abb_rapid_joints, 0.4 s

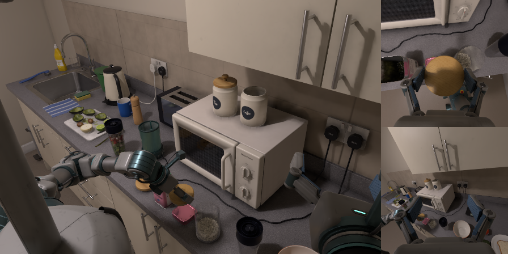R joints 40 71 50 135 -79 90 42, 264 -357 1501, 93 37 -7, 35 -92 -20, 96. L joints 58 39 -61 134 -134 96 60, 434 95 1071, 52 -19 -84, -32 -95 1, 84. Torso joints 457. Base. Camera -102 -400 1786, 65 54 -53, 60 -80 -6
T_ROB_R: MoveAbsJ [40.0,71.4,50.1,134.6,-79.0,89.6,41.7], vmax, fine, tool0;
T_ROB_R: g_MoveTo 96.0;
T_ROB_L: MoveAbsJ [57.6,39.4,-60.7,134.1,-134.2,95.7,59.5], vmax, fine, tool0;
T_ROB_L: g_MoveTo 83.5;
Set_torso [456.5];
Set_base [0.0,0.0,0.0];

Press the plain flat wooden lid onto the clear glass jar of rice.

T_ROB_R: MoveAbsJ [40.0,71.5,50.1,134.7,-78.9,89.5,41.8], vmax, fine, tool0;
T_ROB_L: MoveAbsJ [59.6,27.7,-65.1,126.4,-139.2,97.8,61.6], vmax, fine, tool0;
T_ROB_L: g_MoveTo 60.0;
Set_base [0.0,-0.1,0.0];
